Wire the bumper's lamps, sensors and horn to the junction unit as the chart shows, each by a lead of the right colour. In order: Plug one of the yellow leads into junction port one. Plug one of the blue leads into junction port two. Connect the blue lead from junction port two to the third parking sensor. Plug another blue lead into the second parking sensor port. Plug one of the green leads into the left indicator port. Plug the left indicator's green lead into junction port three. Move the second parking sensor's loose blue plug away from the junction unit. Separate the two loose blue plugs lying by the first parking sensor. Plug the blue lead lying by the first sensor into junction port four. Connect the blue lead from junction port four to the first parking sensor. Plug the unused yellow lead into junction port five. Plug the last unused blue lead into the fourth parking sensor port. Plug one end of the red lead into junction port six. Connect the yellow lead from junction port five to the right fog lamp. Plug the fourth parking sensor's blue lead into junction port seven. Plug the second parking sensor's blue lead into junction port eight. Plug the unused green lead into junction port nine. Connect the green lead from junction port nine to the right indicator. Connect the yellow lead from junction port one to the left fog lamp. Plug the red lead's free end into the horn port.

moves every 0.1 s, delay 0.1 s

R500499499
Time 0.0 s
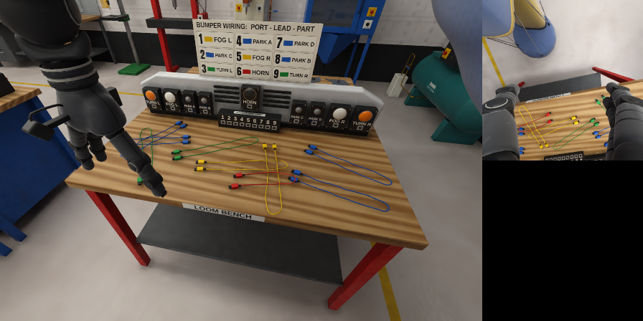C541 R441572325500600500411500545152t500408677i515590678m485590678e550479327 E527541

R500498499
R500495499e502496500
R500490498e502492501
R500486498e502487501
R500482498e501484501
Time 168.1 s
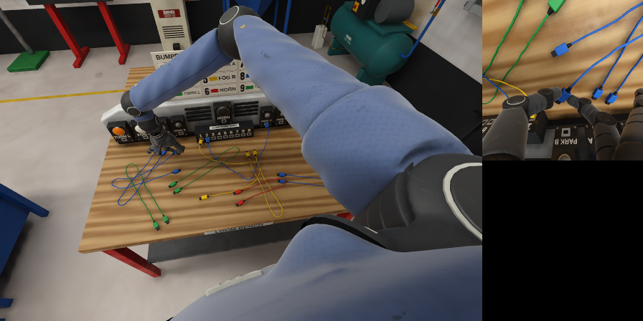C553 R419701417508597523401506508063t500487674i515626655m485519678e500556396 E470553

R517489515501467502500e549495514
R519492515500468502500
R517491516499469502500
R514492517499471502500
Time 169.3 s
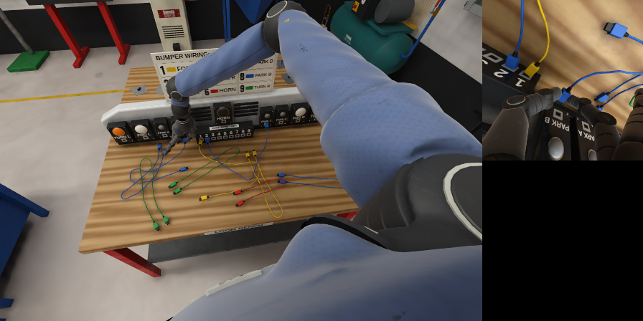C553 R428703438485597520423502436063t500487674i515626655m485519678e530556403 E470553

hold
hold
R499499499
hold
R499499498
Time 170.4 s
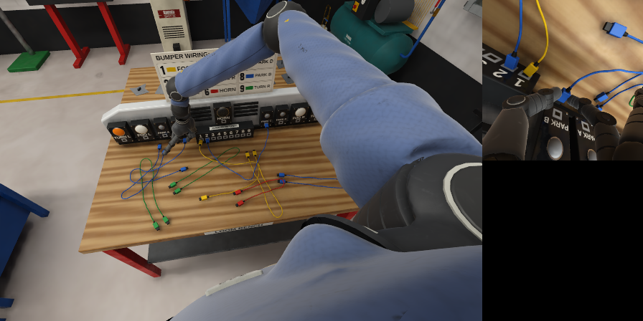C553 R428703438485597520423502436063t500487674i515626655m485519678e529556403 E470553

hold
hold
hold
hold
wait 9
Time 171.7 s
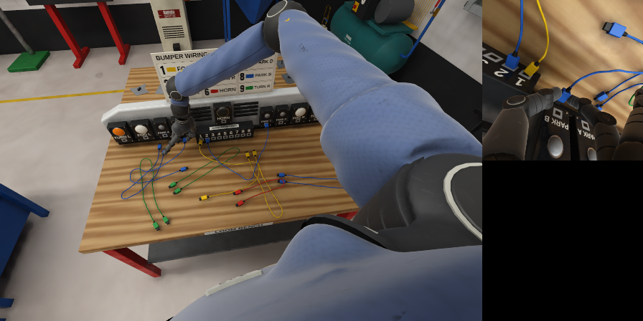C553 R428703438485597520423502436063t500487674i515626655m485519678e530556403 E470553

hold
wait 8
R494498502
R489499506499499501500
R486499507
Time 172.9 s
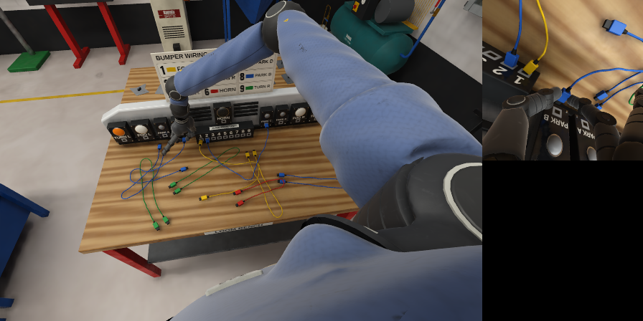C553 R426702439485597520423501436063t500487674i515626655m485519678e529556403 E470553

R488499507
R491498507
R496498507
R499498504
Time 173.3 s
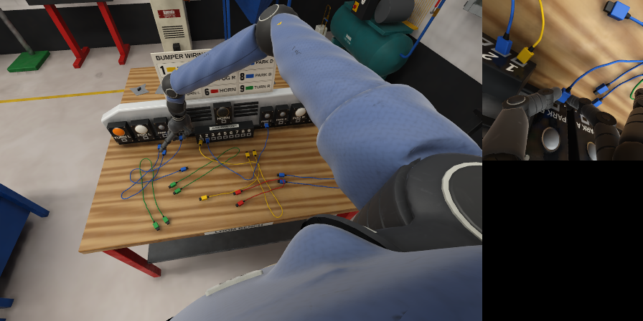C553 R422703443484597519424500435063t500487674i515626655m485519678e525558402 E470553

hold
hold
hold
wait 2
R500500498
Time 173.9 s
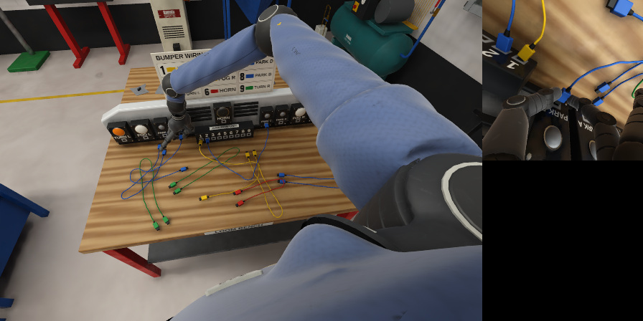C553 R422703444484597519424500435063t500487674i515626655m485519678e524558402 E470553

hold
hold
hold
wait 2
R500497499500501500500
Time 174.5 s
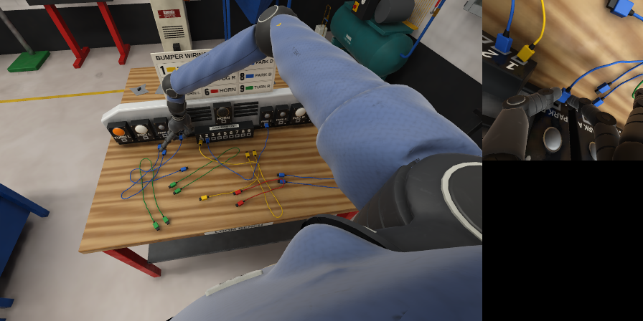C553 R422703443484597519424500435063t500487674i515626655m485519678e524558402 E470553

R500496499499501500500
hold
hold
hold
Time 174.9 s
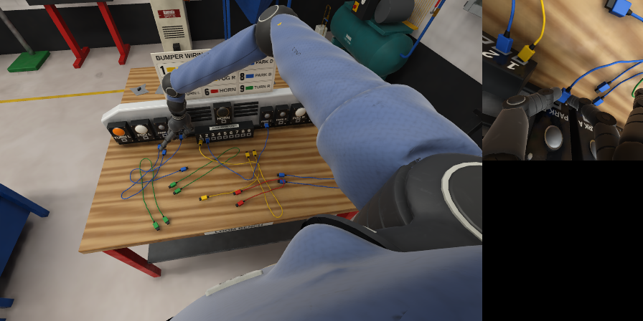C553 R422703443484597518423500436063t500487674i515626655m485519678e524558402 E470553

hold
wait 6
R498498505
R498498511
R498498508
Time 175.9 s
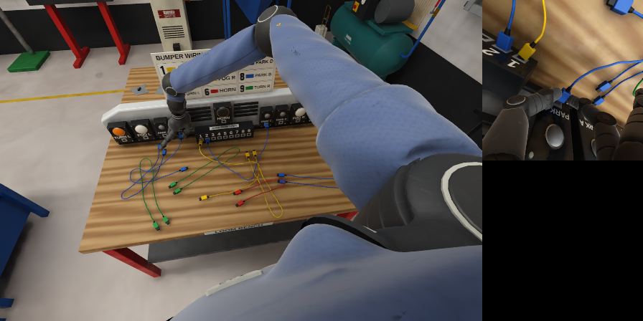C553 R422703445484597518423500436063t500487674i515626655m485519678e524558402 E470553

hold
hold
hold
Rt500489499m500504500
Rt500491498m500505500
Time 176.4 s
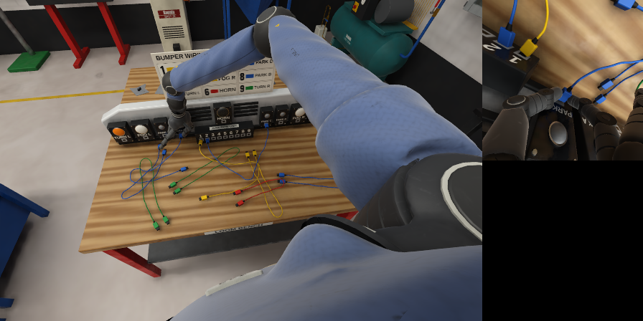C553 R422703447484597518423500436062t500488674i515626655m485520679e523559402 E470553

Rt500492497m500507500
Rt500489499m500504500
Rt500487501m500499500
Rt500488504m500496500
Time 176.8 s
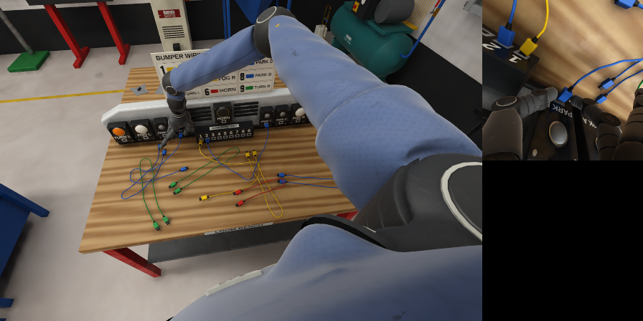C553 R422703447484597518423500436075t500478670i515626655m485526679e523559402 E470553

Rt500493506
Rt500500505
R500499502500500500500
hold
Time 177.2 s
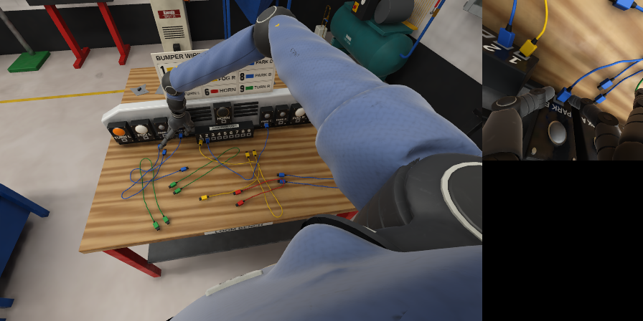C553 R422702447485597518423500436077t500475675i515626655m485522679e523559402 E470553

Rm500498500
hold
R499498500m500497500
R499496497m500496499
R500493493e499496500
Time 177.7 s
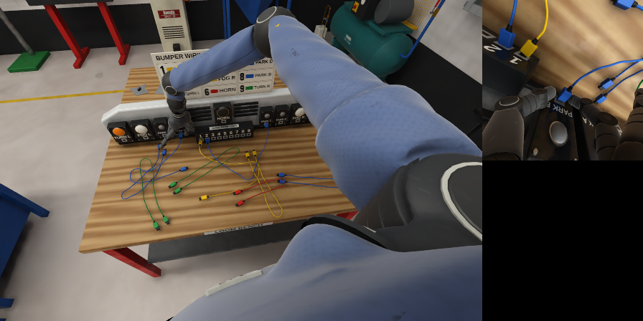C553 R422702447485597518423500437075t500476675i515626655m485522679e523559402 E470553

R501495488501498499500t500499501m500497498
R502498485501497497500m500499499
R501503487501496495500m500502500
R499503491502494494500m500504501
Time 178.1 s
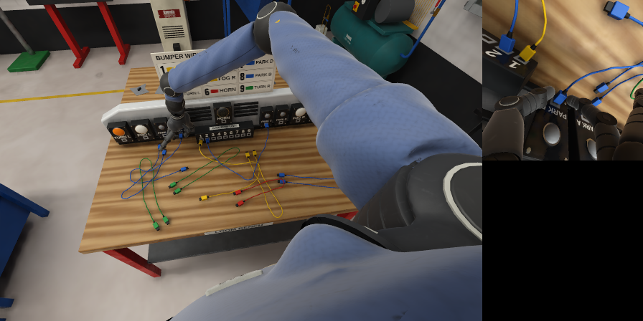C553 R422701442486597519425502434075t500474677i515626655m485519678e523556402 E470553

R497505493502494494500m500503501
R498504494502494494500e483509496
R499503494503494494500m500501500e485511496
R499502494503495494500e487512496
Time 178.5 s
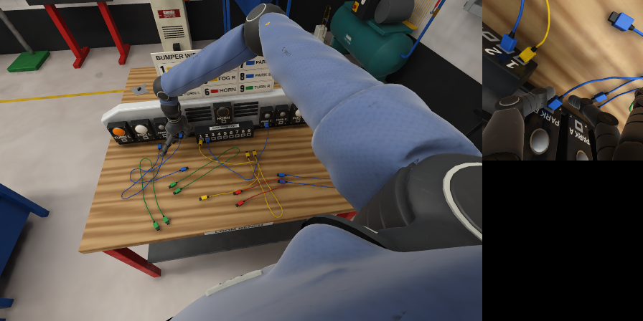C553 R422704440493598521432510428077t500474677i515626655m485522678e517557401 E470553

R499501496502497496500e490508496
R500500497
hold
hold
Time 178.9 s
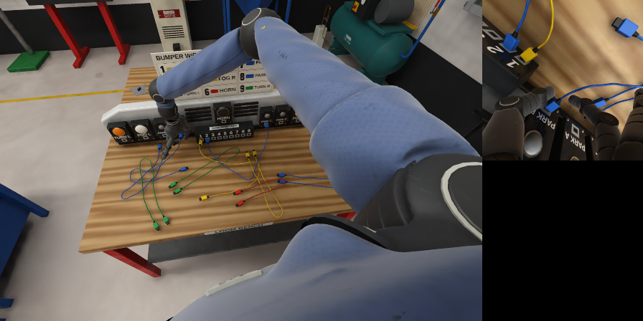C553 R422705439496597523435515426077t500474677i515626655m485522678e514559400 E470553

Rt500506503m500491501
Rt500510501m500491500
Rt500512500m500490500
Rt500509498m500494499
hold
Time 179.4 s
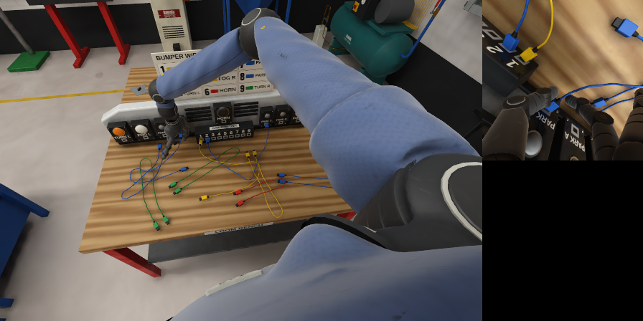C553 R422705439497597523435515426065t500483678i515626655m485514679e514559400 E470553

hold
hold
Rm500499500
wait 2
R499497501
R499497504
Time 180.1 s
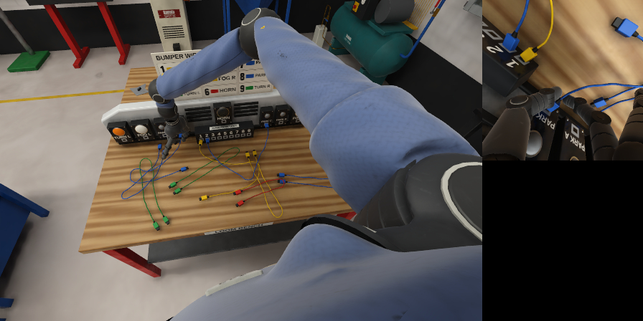C553 R422705439497597523435515426058t500488677i515626655m485511678e514559400 E470553

R499497509
R499497513
R498497511t500497501m500498499
Rt500493503m500496498
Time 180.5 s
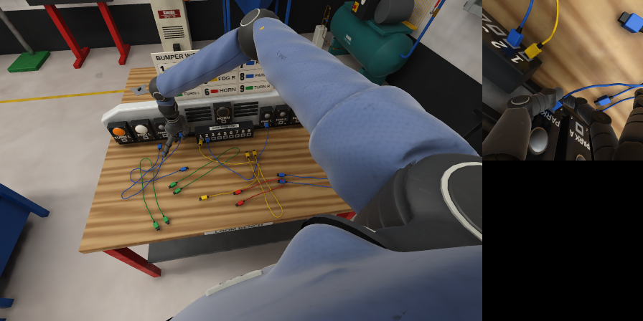C553 R422704443497597522435515426055t500492675i515626655m485513679e513559400 E470553

Rt500490504m500494497
Rt500487505m500493497
Rt500484505m500492496
R498497503t500483505m500491496
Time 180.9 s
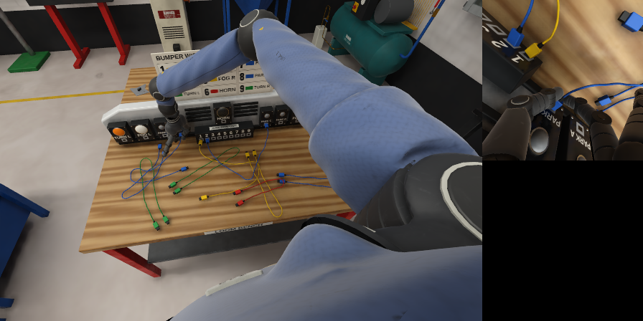C553 R422705443497597522435515426056t500490676i515626655m485511678e512560400 E470553

R499497497t500483505
R501495491t500485504m500493498
R502485486t500493502m500497500
R503476480499499500500t500508498m500500502
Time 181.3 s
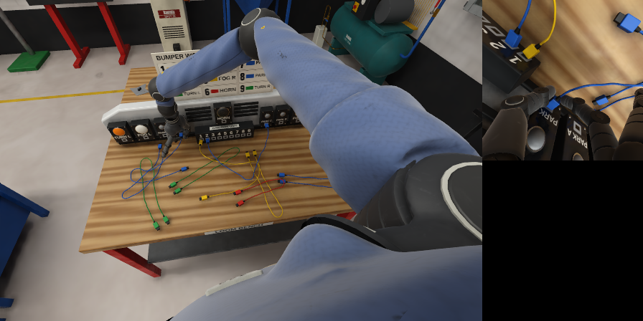C553 R422704440497597523435515426069t500474681i515626655m485506676e514559400 E470553

R501480466498497500500t500512497m500504502e507487502
R500494449497496500500t500511497m500505502e503496501
R498503439497496500500t500507498e499502499
R498507436497496499500m500502500
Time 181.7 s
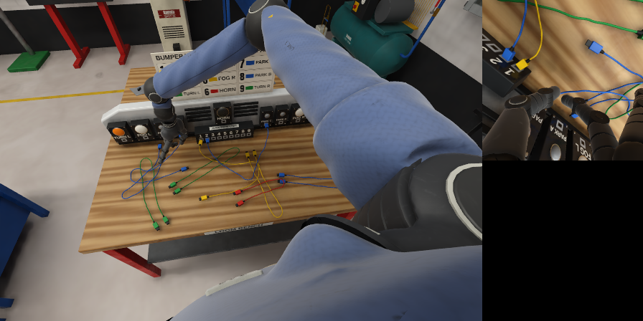C553 R422698424495598520438513423059t500486678i515626655m485509678e518553401 E470553

R498507435496495499500
R498507435496495499500e493509498
R499506436496495499500e491508497
R499507435496495499500e489509497
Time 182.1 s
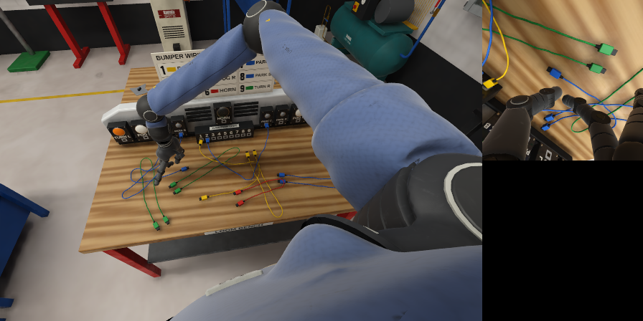C553 R422701397495599516444510418058t500488677i515626655m485510678e516555401 E470553

R499507435496495499500e487511496
R499507435496495499500e485513495
R499506435496496499500e483513494
R499507436496496499500e481514493
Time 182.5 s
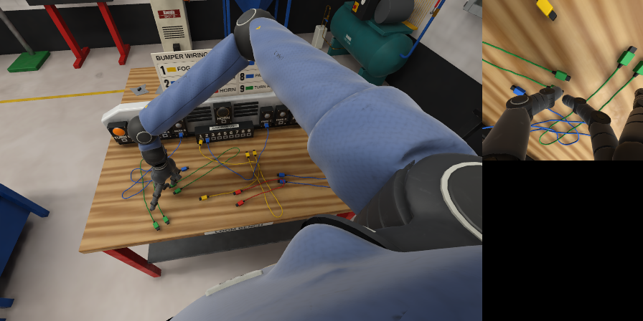C553 R422705370495599510450506414058t500488677i515626655m485510678e510559399 E470553

R498506438496495499500e480515492
R498506442496495499500e481515492
R499504454497497499500e483512492
R499503468498498499500e488509494
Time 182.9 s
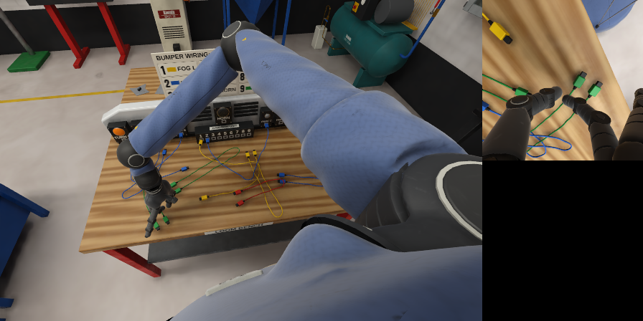C553 R422708345495600505456502410058t500488677i515626655m485510678e501565396 E470553

R500501483e495505497
hold
hold
R499499499
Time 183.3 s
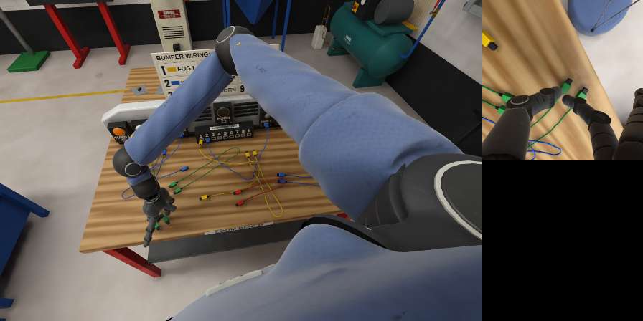C553 R422708339496600504457502410058t500488677i515626655m485510678e498567394 E470553

R499499498
hold
hold
R500499498
hold
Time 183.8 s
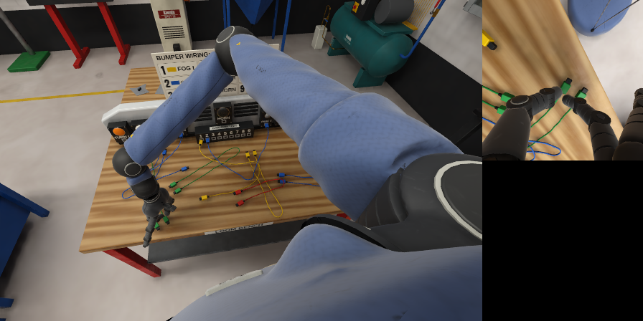C553 R422708338496600504457501410058t500488677i515626655m485510678e498567394 E470553

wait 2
Rt500489500m500508500
hold
Rt500490500m500509500
Rm500507500
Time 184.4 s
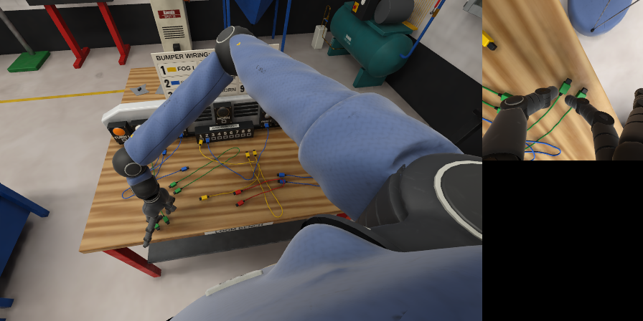C553 R422708338496600504457501410070t500479677i515626655m485516678e498567394 E470553

Rm500505500
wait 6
R500499499
hold
hold
hold
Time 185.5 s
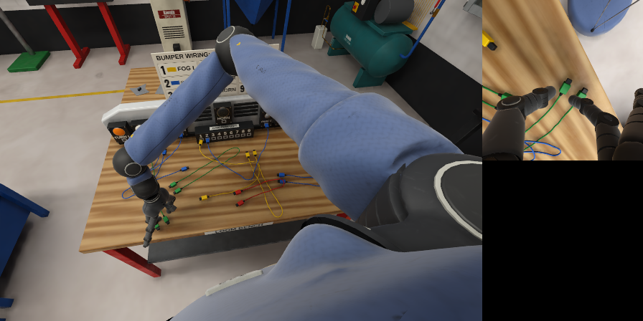C553 R422708338496600504457501410075t500476677i515626655m485522678e498567394 E470553

R498508496
R497517494
R497519495
R499514497
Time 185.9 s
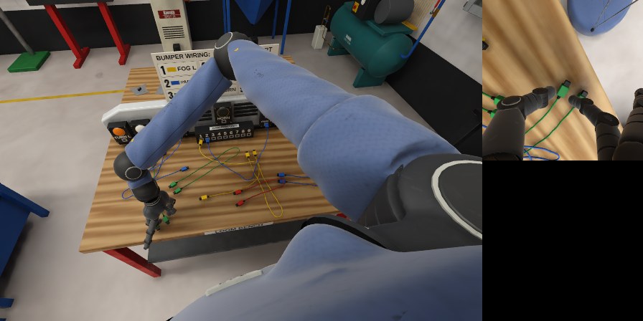C553 R421713337496600503457501410075t500476677i515626655m485522678e496570393 E470553

R500507499
hold
R500500499
hold
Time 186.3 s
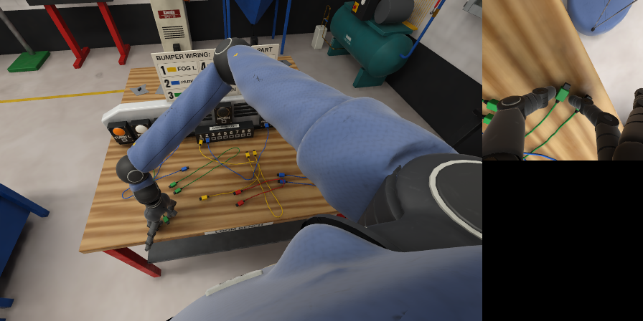C553 R421716337496600504457501410075t500476677i515626655m485522678e496573392 E470553

Rt500503500m500492500
Rt500513499
Rt500512500
Rt500512500
R500500498t500512498m500495499
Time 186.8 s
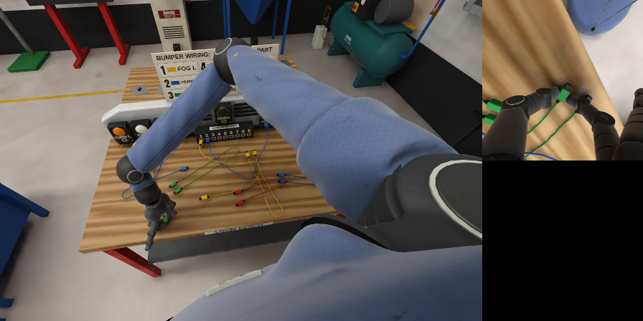C553 R421716337496600504457502410065t500484677i515626655m485517679e496573392 E470553

Rt500511497m500492498
Rt500508496m500487496
Rt500503495m500484494
Rt500497497m500483494
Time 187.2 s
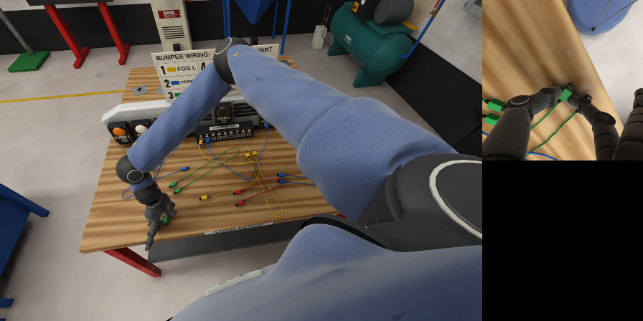C553 R421716337496600504457502410063t500487678i515626655m485519680e496573393 E470553

Rt500495497m500484494
Rt500497497m500484493
Rt500502498m500487494
Rt500509499m500492496
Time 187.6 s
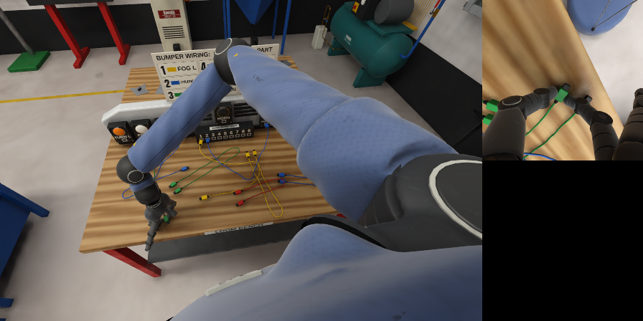C553 R421716337496600504457501410068t500478676i515626655m485511677e496573393 E470553

hold
hold
R500499499500503500500m500507503
R501498499500506500500m500509504
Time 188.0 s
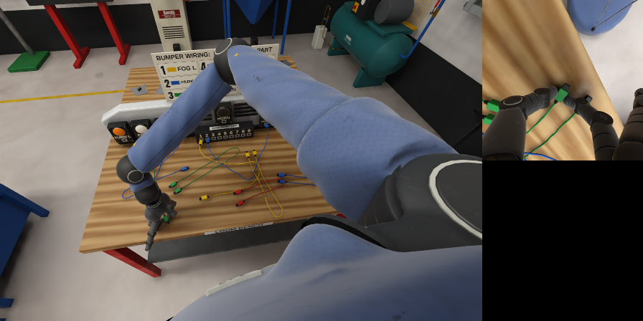C553 R421716337496600504457502410067t500479677i515626655m485512677e496573393 E470553

R502498500500510500500m500508504
R503499501500514500500t500505500m500503502e505503501
R503500502500516500500t500504500m500497499
R503500503500516500500m500490497
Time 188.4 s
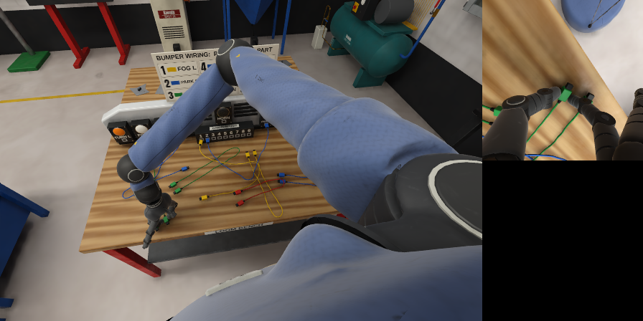C553 R422716338496600504444501417065t500486675i515626655m485521681e498574393 E470553

R503500503500516500500t500503500m500487495
R502500503500516500500m500489496
R502499503500516499500t500504499m500491497
R502499503500517499500t500505498m500493498
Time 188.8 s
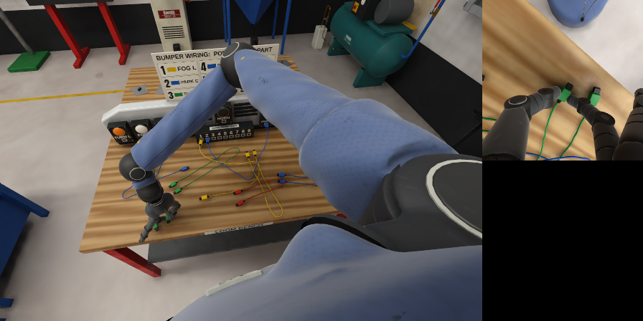C553 R423716340497600504426501433064t500486677i515626655m485518679e501577393 E470553

R501499504501517500500e503504500
R500499505501516500500m501493498e503503500
R500499506500516500500m501493498e504505500
R500500505500516500500e505505500
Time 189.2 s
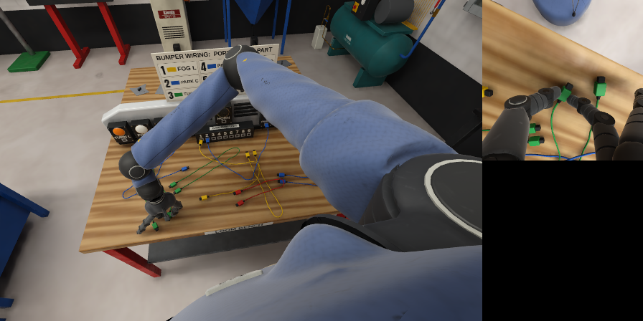C553 R424716342499600505412501453064t500486677i515626655m485519680e502579394 E470553

R500499505500515500500
R500499504500512500500
R501499502500507500500
hold
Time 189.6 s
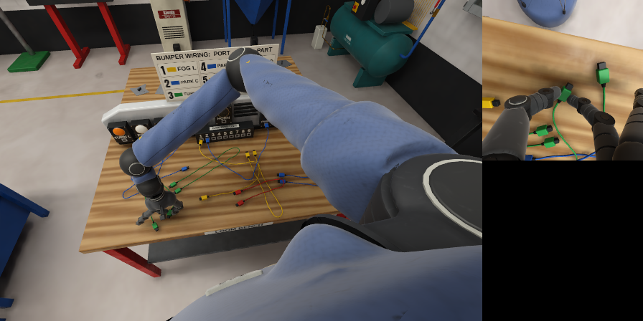C553 R424716344500600505404501473064t500486677i515626655m485519680e504580394 E470553

hold
hold
Rt500489499m500504500
Rt500492497m500505500
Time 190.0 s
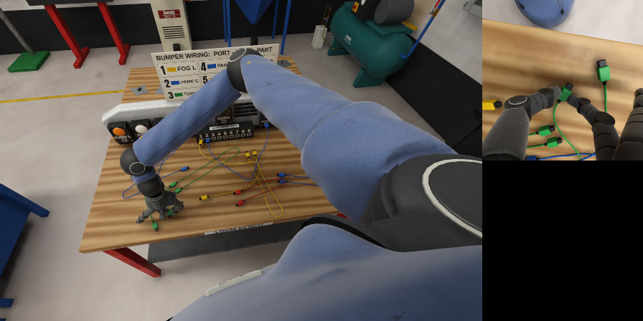C553 R424716345500600505403501475064t500486677i515626655m485519680e505581394 E470553

Rt500492497m500507500
Rt500493500m500503500
Rt500497502m500499500
hold
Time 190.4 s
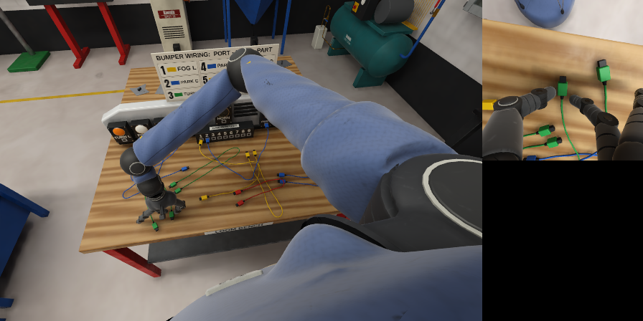C553 R424716345500600505403501475077t500475675i515626655m485524680e505581394 E470553

hold
Rt500501501
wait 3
R500487498
R500476498501497500500
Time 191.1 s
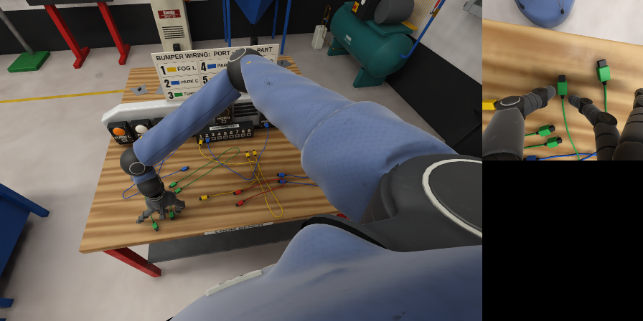C553 R424716345500600505403501475076t500475677i515626655m485522680e505581394 E470553

R501472498501488500500m500500499
R503478498500479499500e502478505
R504489498500473499500m500501499e502483504
R504499498500472499500e502491502
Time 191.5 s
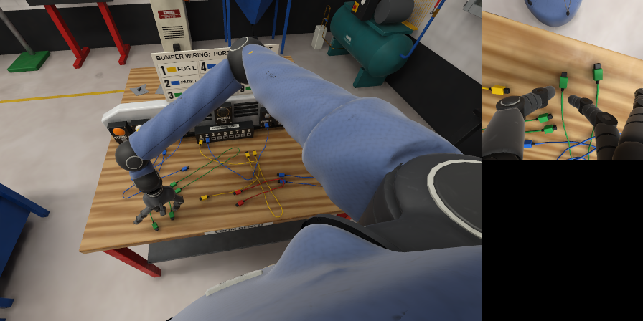C553 R425706344499600505409501459076t500475677i515626655m485521679e505573396 E470553

R504506498500477500500e503498501
R502507499500484500500
R501504498500492500500
hold
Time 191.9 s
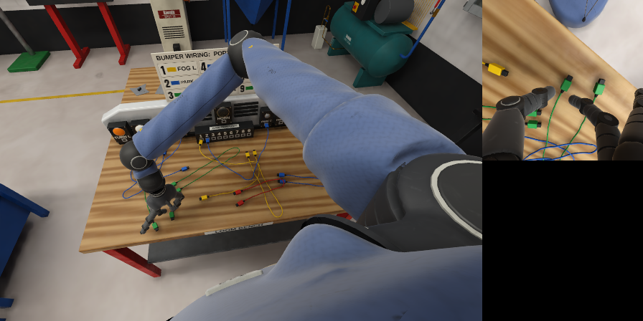C553 R426708344497600505428501431076t500475677i515626655m485522678e505570396 E470553

hold
R500499499500500500500
hold
hold
